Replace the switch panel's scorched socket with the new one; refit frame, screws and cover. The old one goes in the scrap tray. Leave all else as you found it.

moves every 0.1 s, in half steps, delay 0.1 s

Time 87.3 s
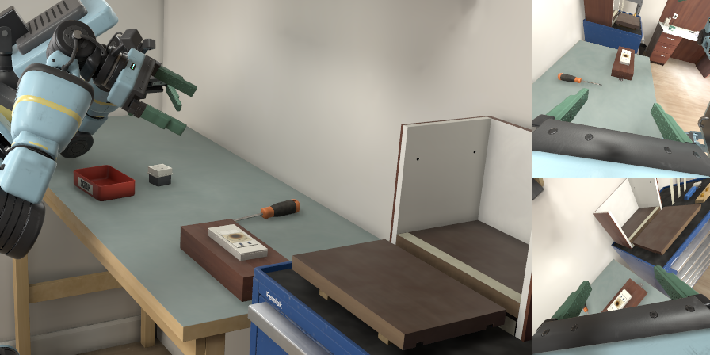C517 R470584625588546509492533406110e405616572 L441619766543548424413501451110e378655832

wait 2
R504498501503500500500
R509496505508500497500
R515494508511500494500
R521492513515500492500
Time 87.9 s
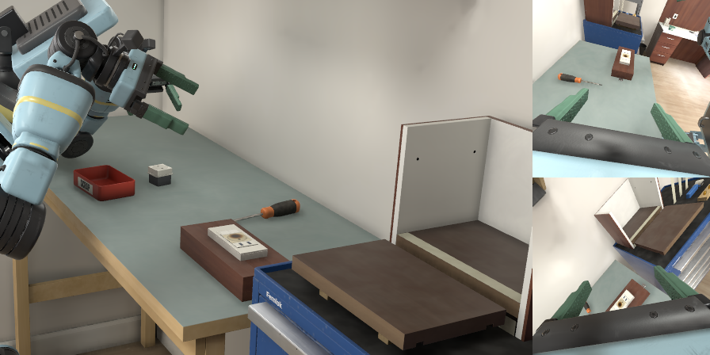C517 R471583626589544511493537407110e405617572 L441619766543548424413501451110e378655832

R527490515522500490500
R530486518526500488500
R534482522530500487500e517518504
R537478524534498485500e522520508
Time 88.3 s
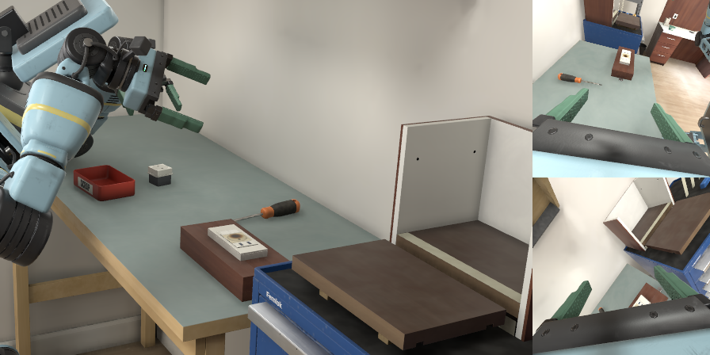C517 R477581629592535517496552415110e407619573 L441619766543548424413501451110e378655832

R540476530539496483500e526526512
R542474534541494483500e526530512
R539468537543492481500e529530515
R537464543547490480500e530528518
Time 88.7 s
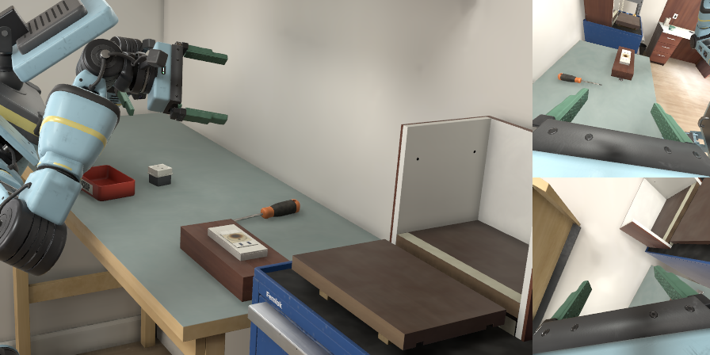C517 R486575636595517528506575434110e412624575 L441619766543548424413501451110e378655832

R536462550550486480500e534530522
R531462556548482481500e537532524
R524462561548478481500e537530527
R519458564545474478500e536528529
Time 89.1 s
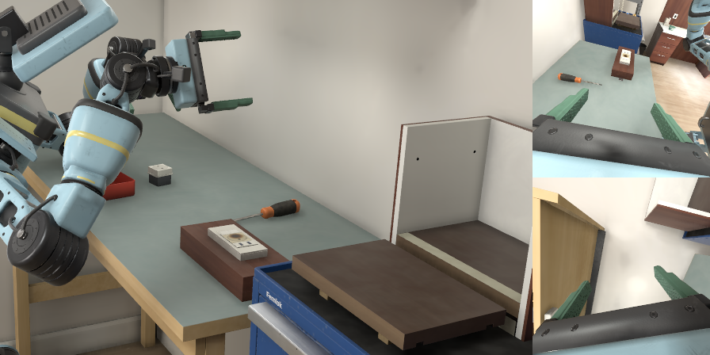C517 R492568645592494538522590461110e419630579 L441619766543548424413501451110e378655832

R516464567535476472500e535524530
R514476566520482467500e530520529
R507486568505486464500e526514525
R499496574496486462500e523512523
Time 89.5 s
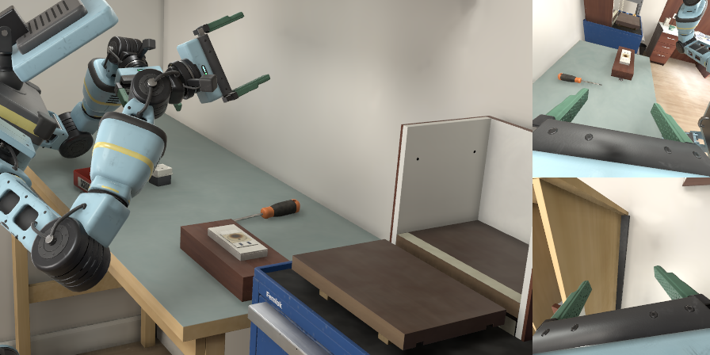C517 R497560661579463549547588491110e427635586 L441619766543548424413501451110e378655832

R490506581492484461500e523512523
R479514591488480463500e525512527
R459516605485474460500e526510528
R433510617486466456500e532506536
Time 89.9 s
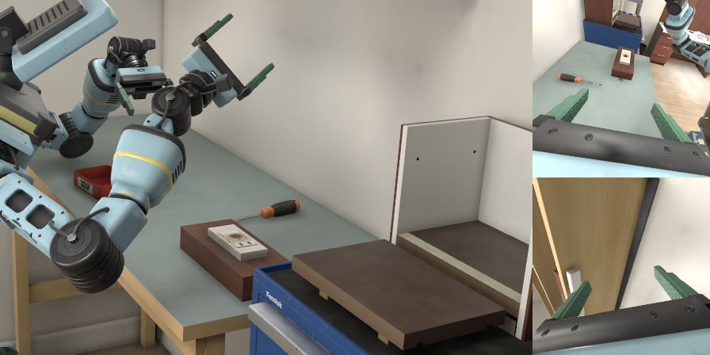C517 R494562680559448562571570493110e432637591 L441619766543548424413501451110e378655832

R407508625483456456500
R390516627478452455500
R381530622473450455500e539492550
R378550616467450455500e538486551
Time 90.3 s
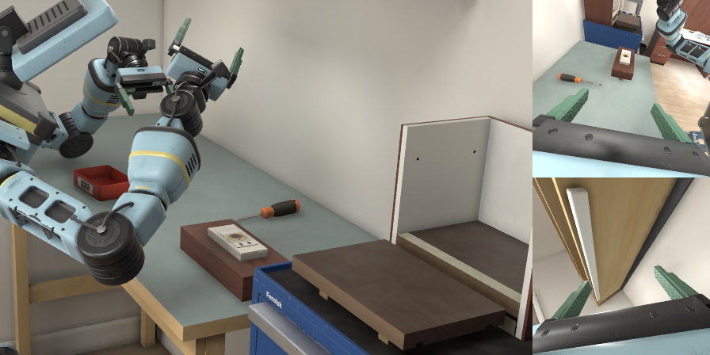C517 R473565707516445582589543511110e440638600 L441619766543548424413501451110e378655832

R380568607462454459500e535482551
R386584597458458460500e534478556
R396598582455462461500e529474552
R411608568452466461500e526472549
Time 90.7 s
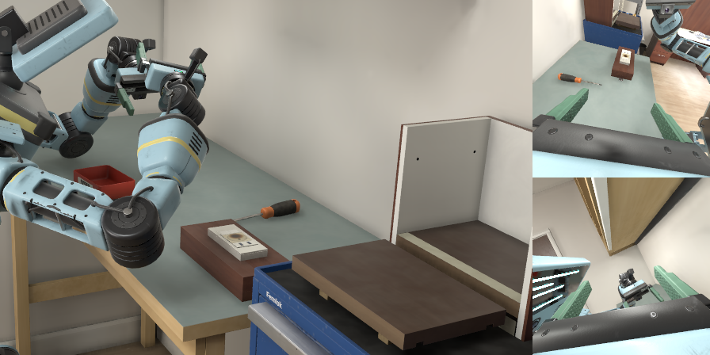C517 R448581730474473593592522533110e448635612 L441619766543548424413501451110e378655832

R426612555449470461500e523468547
R439616542448476462500e520468547
R455614530449480464500e517468544
R470608519451486465500e514470542
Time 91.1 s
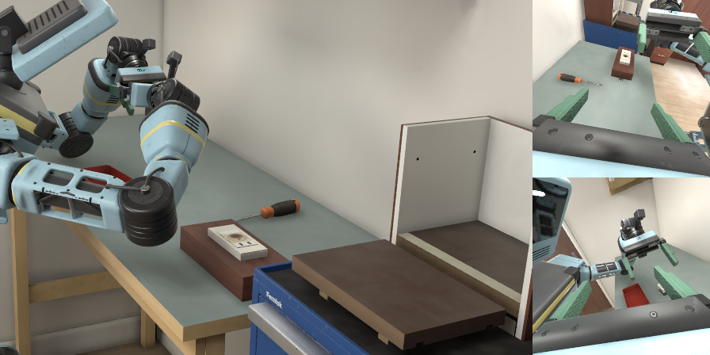C517 R433606741453518586588511546110e453629623 L441619766543548424413501451110e378655832

R485598511454490468500e511468539
R495590503457492470500e509472535
R504580498461496471500e507472535
R510568495466498473500e505474531
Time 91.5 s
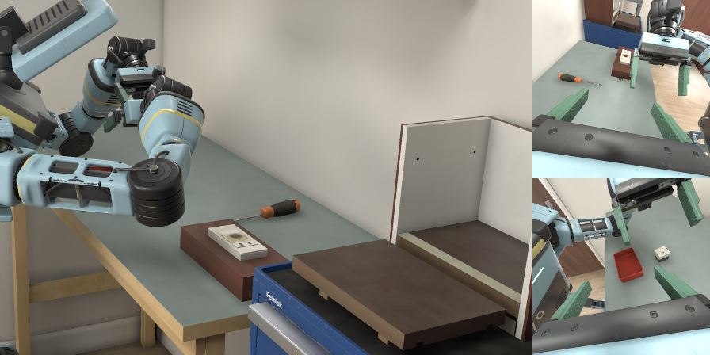C517 R430627743456556570587507549110e456623631 L441619766543548424413501451110e378655832

R512554492470500474500e505478525
R514546491474500478500
R514534493479502482500
R512524495483502486500
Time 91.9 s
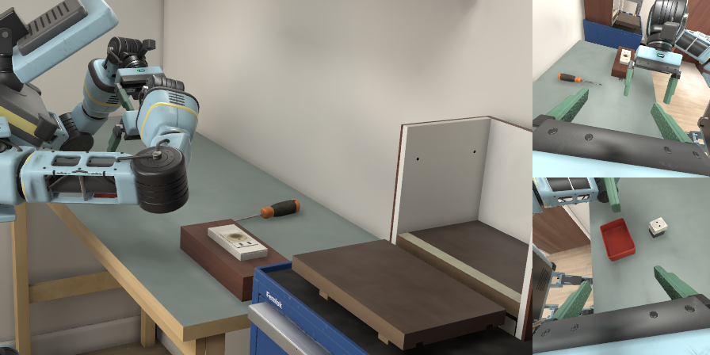C517 R433638741467576556587502549110e457619636 L441619766543548424413501451110e379655832

R510518495489500491500
R505510497494500495500
hold
hold
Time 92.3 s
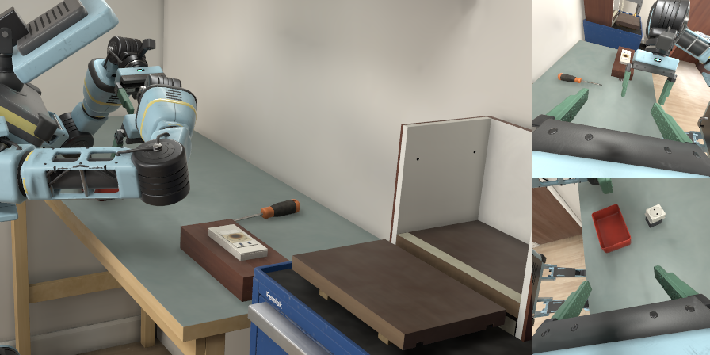C517 R435641741473582551588500548110e457616639 L441619766543548424413501451110e379655832

hold
R500494500e500510503 L500492500e493488505
R500480500e499508507 L500480500e489470509
R500466500e498496509 L500466500e486454509
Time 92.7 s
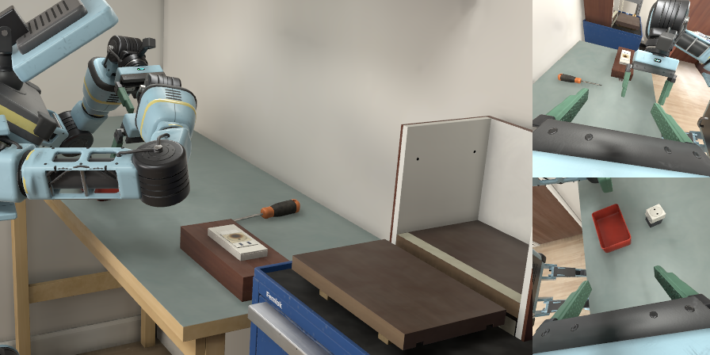C517 R435640741473582551588500548110e457616639 L441618766543548424413501451110e378654832

R498454499e496482507 L497456500501500498500e488446508
R498444499501500498500e495472509 L497444500e491438508
R500444500e495468509 L498442499e495438506
R500454500e495468506 L500452500e492446503
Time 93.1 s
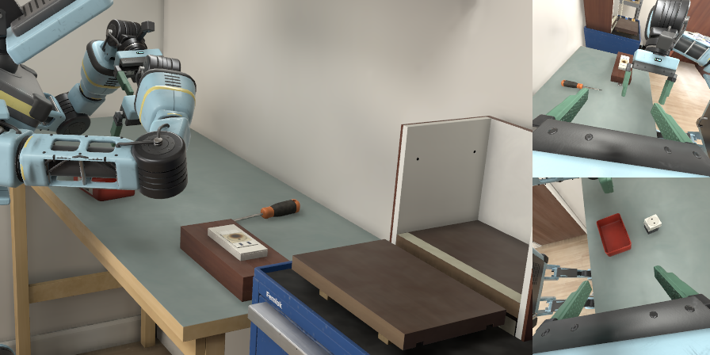C517 R434629740473582551588499548110e456613641 L441607766544548424413502451110e376643834

R500456500e493466505 L500456500e490450502
R500458500e492464503 L500458500e489452501
R500456500e492462503 L498456499e489450501
R500460500e490462502 L498458499e487452499
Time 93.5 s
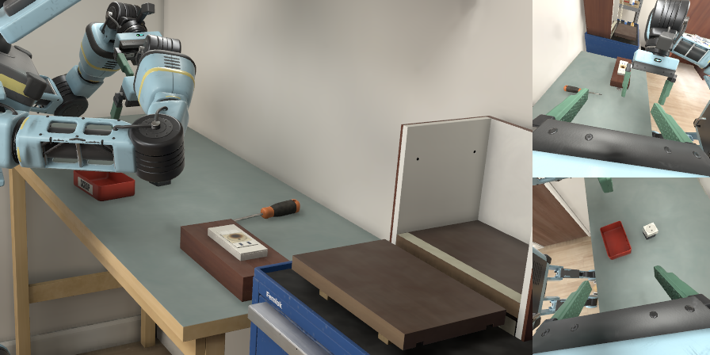C517 R434619740473582551588499548110e455606642 L441597766544548424413502451110e375631834

R500460500498500499500e489462501 L500458500501500498500e486452498
R500456500e487460502 L502458501e483448498
R500456500e486462501 L500458500500500500500e482446500
R500466500e484468500 L500464500499500502500e480450499
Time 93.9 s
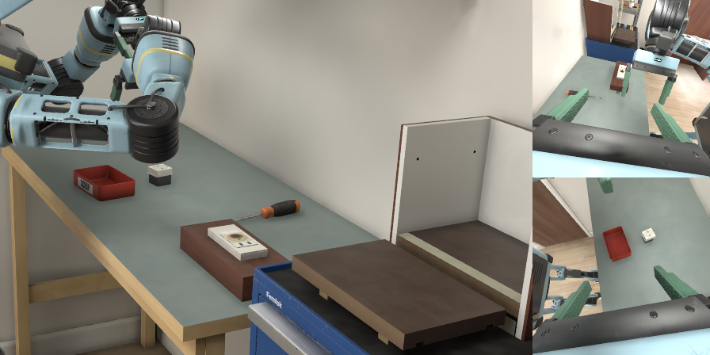C517 R434610740474582551588499548110e452597642 L441588766544548424413503451110e372619834

R500478500e481474497 L503480503e477458496
R502494501500500503500e486490498 L503496503499500502500e480476496
R502504501e494504500 L504506501e490492499
Le500502500
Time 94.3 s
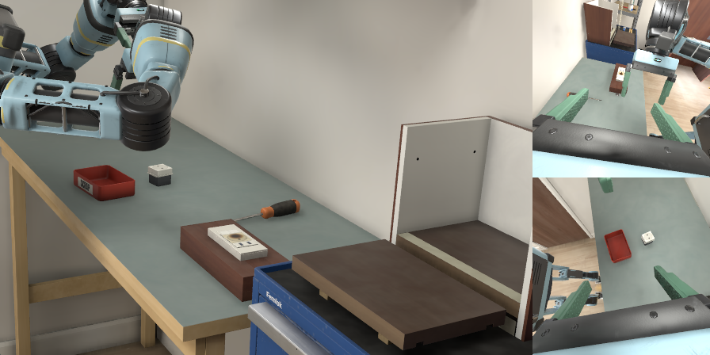C517 R434606741473582551588499548110e449591642 L441583766544548424413502451110e367610833

L500496500
hold
hold
L500502503500494503500
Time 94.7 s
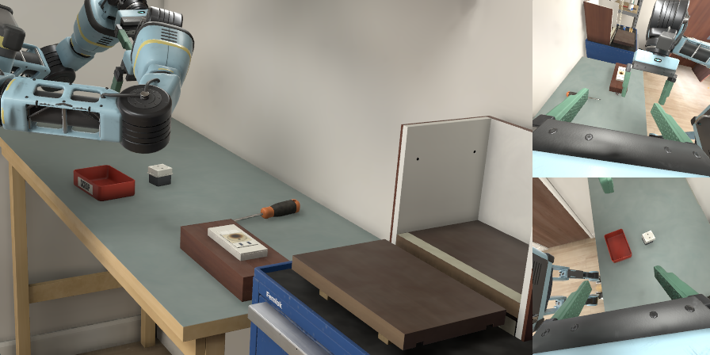C517 R434607741472582551588500548110e449592642 L441585766543548424413501451110e367611833

L502508510502488504491
L503520521502478507500
L504532532502466510491
L503544542504454514500
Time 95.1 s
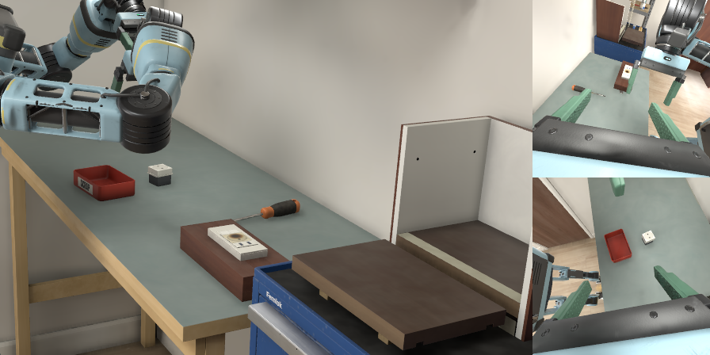C517 R435607741473582551588500548110e449592642 L442588769551550430420498441094e364611835

L503552551504444517491
L504556556504440520500
L504556556504438520492
L503558558504438520500
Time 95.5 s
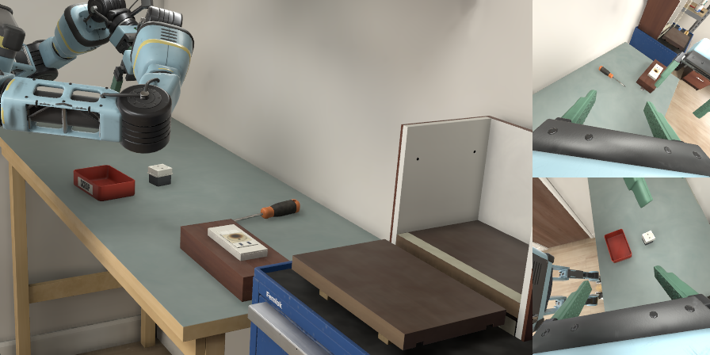C517 R434607741473582551588500548110e449592642 L443599781567560457452492413077e354610840

L501558557504438520491
L500558558504438520500
L498558560504438520491
L497558558506438521500
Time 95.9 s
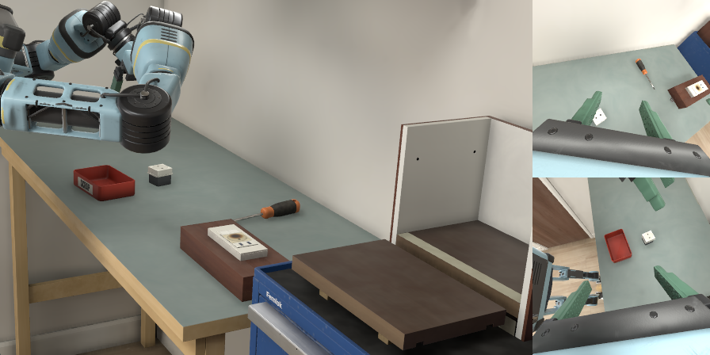C517 R434607741473582551588500548110e449592642 L443612793570571491497491400060e352611841

L495556557506438521495
L493552550504444517500
L494546543504452514497
L494534532504464511500
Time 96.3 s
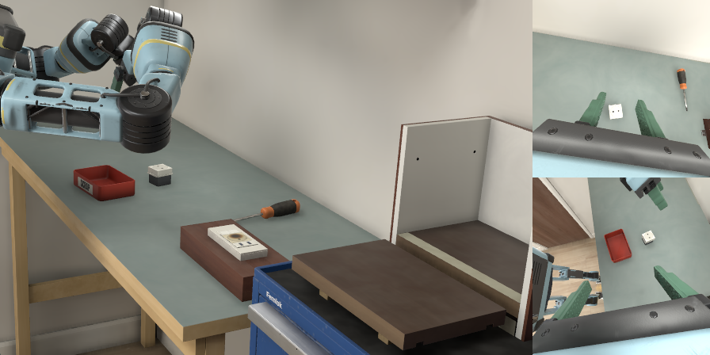C517 R435607741473582551588500548110e449592642 L442623804559579519536496407053e357613838

L494522522503476508500e514496496
L498512511502486504500e507492501
L499504504500494503500
hold
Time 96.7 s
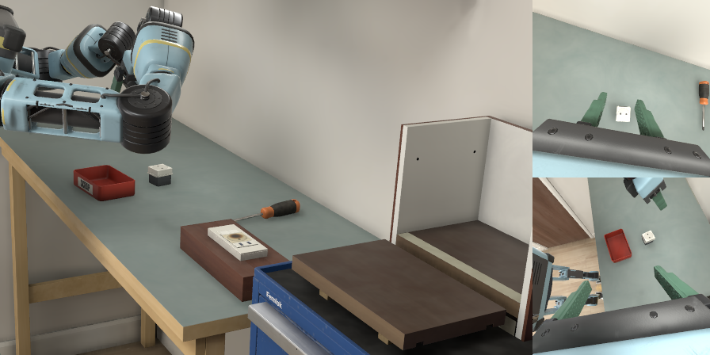C517 R434607741473582551588500548110e449593642 L442629809548582532555500416050e360613837

L500500500
hold
B500499500
B502496500
B503492500
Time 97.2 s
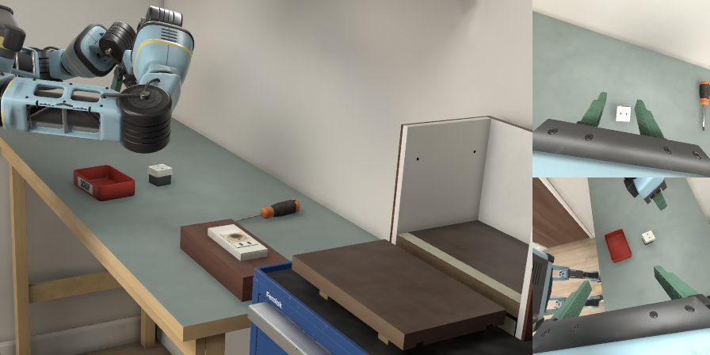C517 R434607740473582551588500548110e449592642 L442629809548582532555500416050e360613837

B505488500
B506484499
B508481499
B509478500
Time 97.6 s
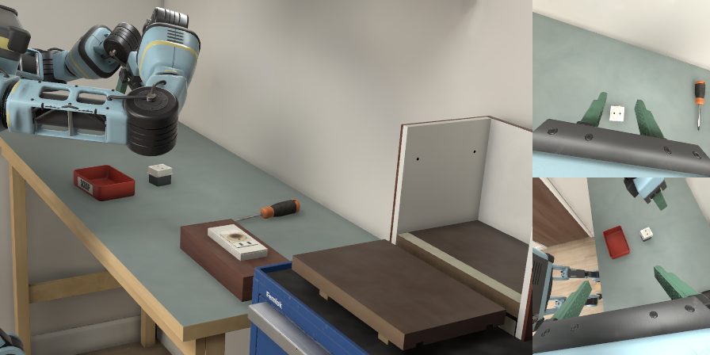C517 R439607736473582551588500548110e452592638 L446629804548582532555500416050e363613833

B511474500
B512471499
B512469499
B513467499
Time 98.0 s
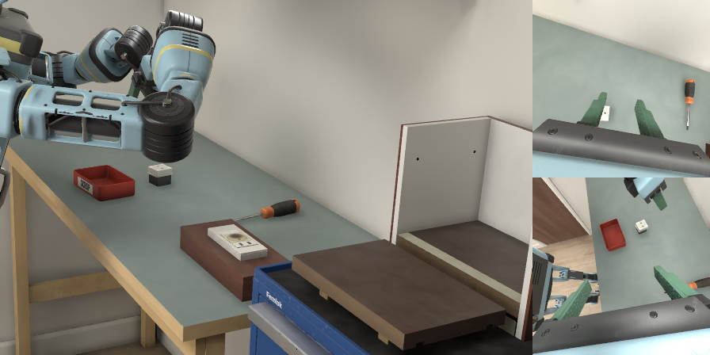C517 R447607726473582551588500548110e460592629 L454629794548582531554500416050e371613824

B514465500
B515463499
B515462499
B515462499
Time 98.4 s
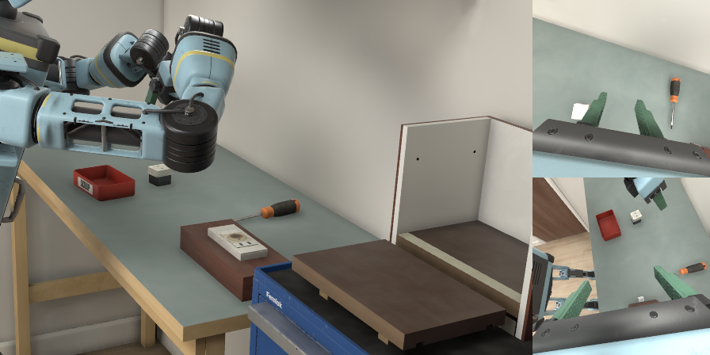C517 R458607713473582551588500547110e470592616 L465629781548582531554500416050e382613811

R500500500 B516462499
B516462499
B515462500
B515463500
